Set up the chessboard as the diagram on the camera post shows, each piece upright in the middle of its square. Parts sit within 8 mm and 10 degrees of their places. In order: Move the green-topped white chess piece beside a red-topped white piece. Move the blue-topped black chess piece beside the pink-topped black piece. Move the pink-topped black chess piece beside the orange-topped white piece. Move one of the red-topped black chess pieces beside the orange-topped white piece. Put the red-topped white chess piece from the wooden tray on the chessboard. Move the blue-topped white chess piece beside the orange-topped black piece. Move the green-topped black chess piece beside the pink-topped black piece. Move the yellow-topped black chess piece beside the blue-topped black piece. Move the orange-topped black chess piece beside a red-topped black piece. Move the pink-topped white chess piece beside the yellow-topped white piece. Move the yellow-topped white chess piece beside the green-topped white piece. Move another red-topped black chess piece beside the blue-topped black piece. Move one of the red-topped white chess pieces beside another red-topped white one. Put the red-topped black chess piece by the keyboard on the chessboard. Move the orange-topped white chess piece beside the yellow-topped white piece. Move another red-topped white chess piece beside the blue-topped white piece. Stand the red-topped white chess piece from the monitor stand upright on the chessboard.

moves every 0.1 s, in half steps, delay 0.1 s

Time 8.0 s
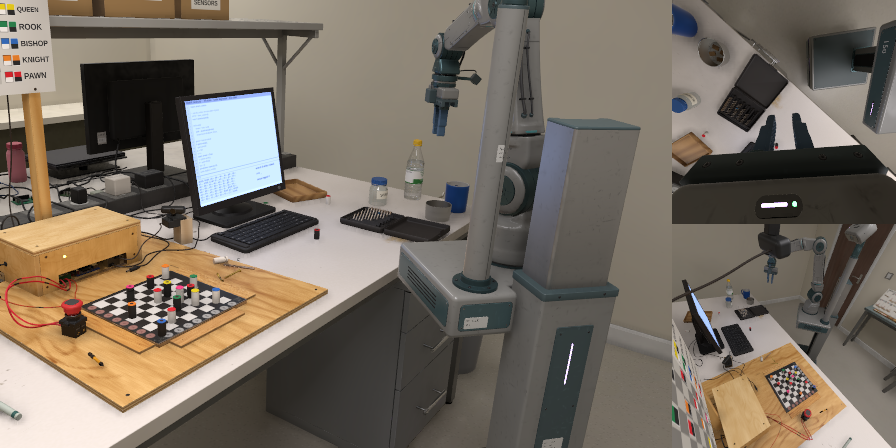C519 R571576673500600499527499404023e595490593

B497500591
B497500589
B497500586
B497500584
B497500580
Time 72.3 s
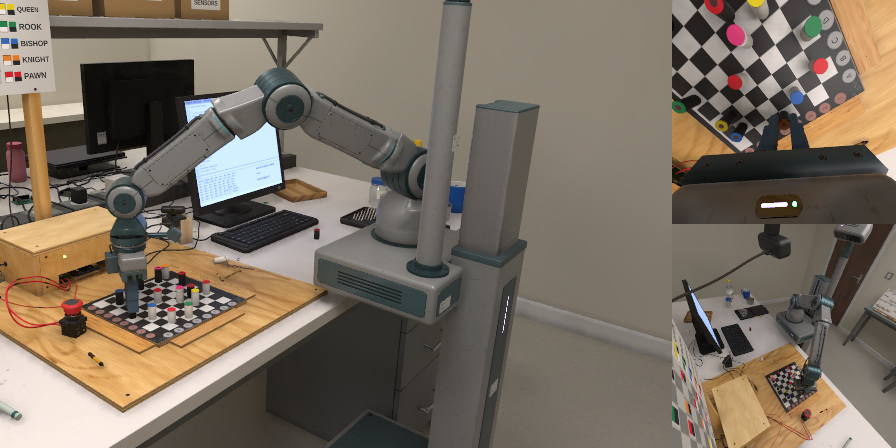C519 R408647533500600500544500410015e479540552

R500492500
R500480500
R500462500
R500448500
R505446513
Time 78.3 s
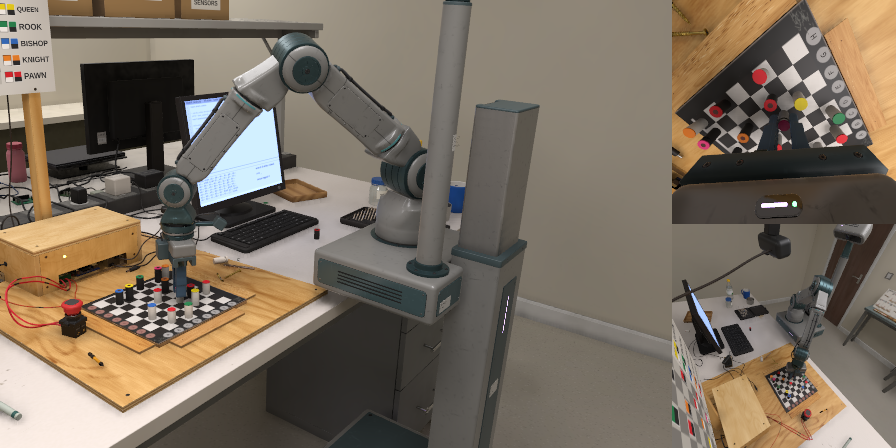C519 R427647553500600500544500410015e487523559

R500464502
R500450502
R510448499
R530458499
R555476498
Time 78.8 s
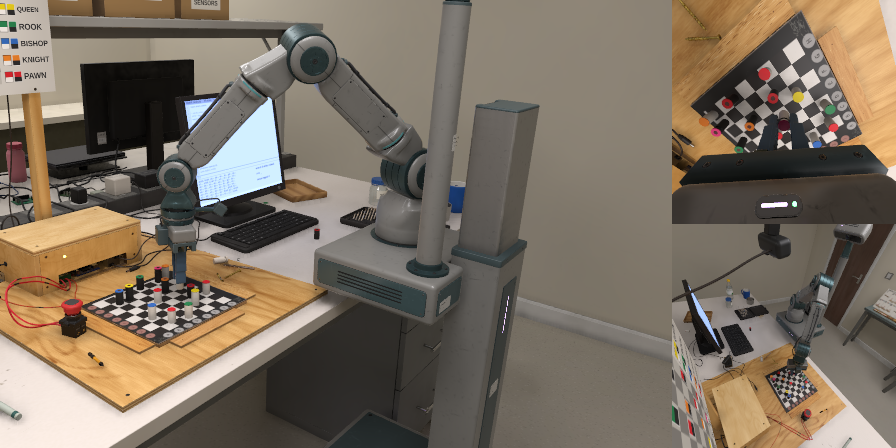C519 R429637553500600500544500410015e493516561

R572488500e546466499
R577500498
R567510497
R544512499
R520508500
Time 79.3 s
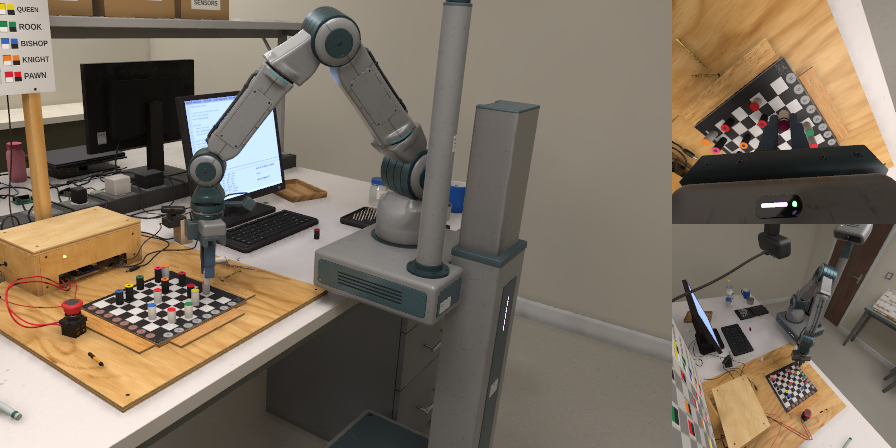C519 R446636553500600500544500410015e502510561

hold
hold
hold
hold
R500522500
R500542500
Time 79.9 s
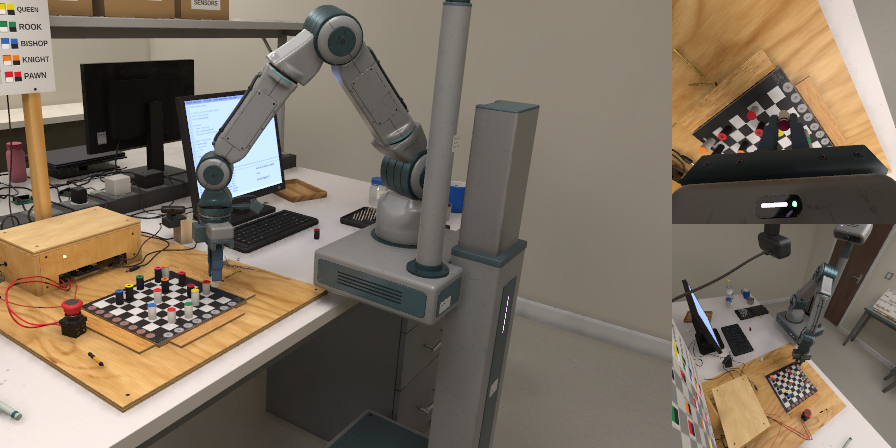C519 R447638553500600500544500410015e501510561

R500550500
R500540500
R502528500
R500518500
hold
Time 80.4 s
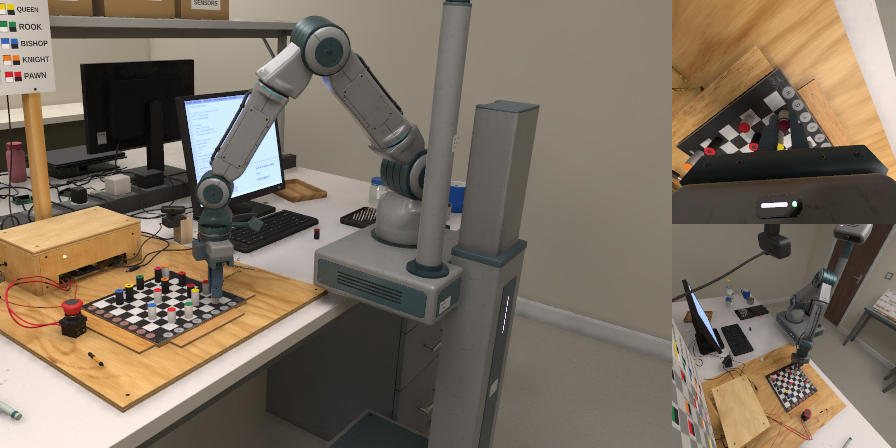C519 R447647553500600500544500410015e495515559

R500502500
hold
hold
R500502500500500500510
R500502500500500500507
R500500500
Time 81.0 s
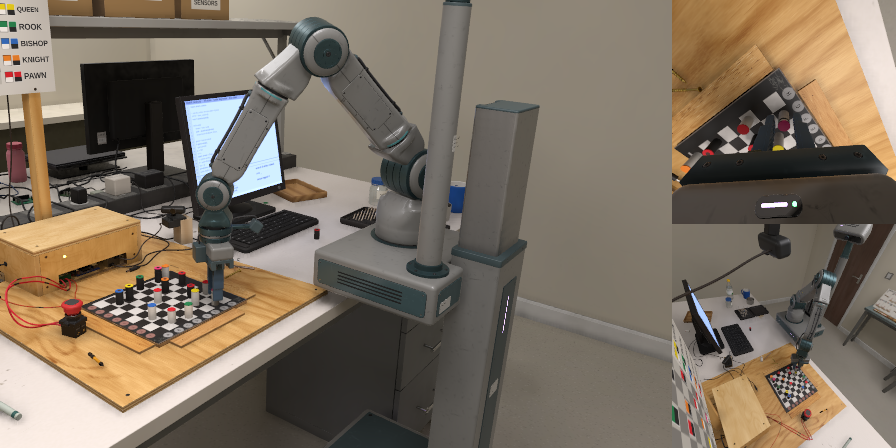C519 R447648553500600500544500410025e495515559

hold
R500488500
R500468500
R490460499
R470468497
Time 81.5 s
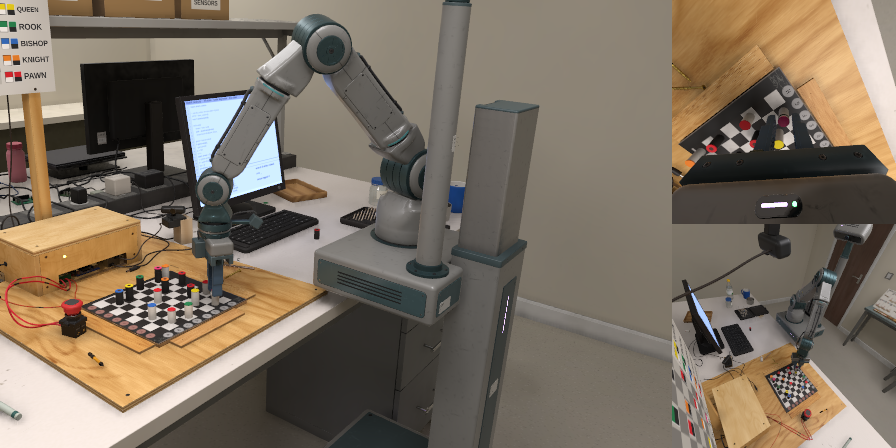C519 R446642552500600500544500410022e498513560

R455486493
R449500492
R460504494
R480504498
hold
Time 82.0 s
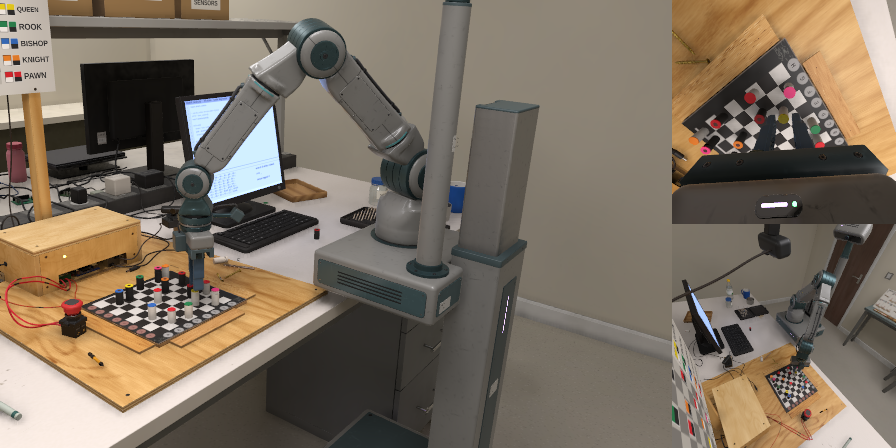C519 R436641551500600500544500410022e494516559

hold
R500500500
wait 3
R500514500
R500526500e487516489
R500530500
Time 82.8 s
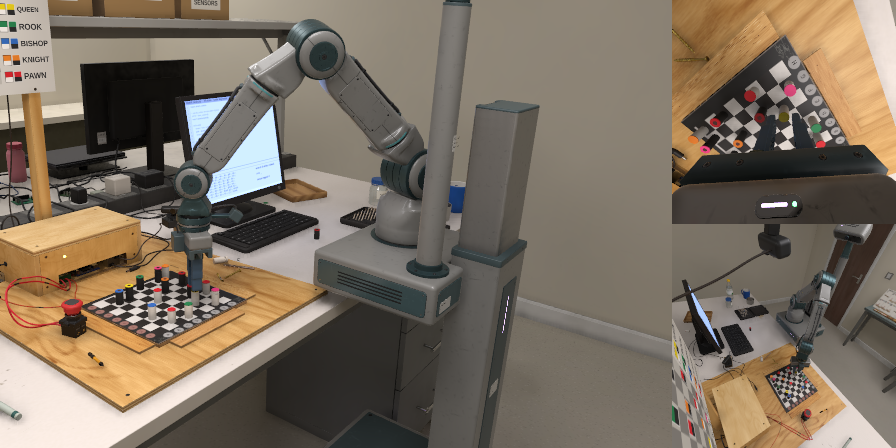C519 R436643551500600500544500410022e493518559

R500522500
R502514502
hold
hold
hold
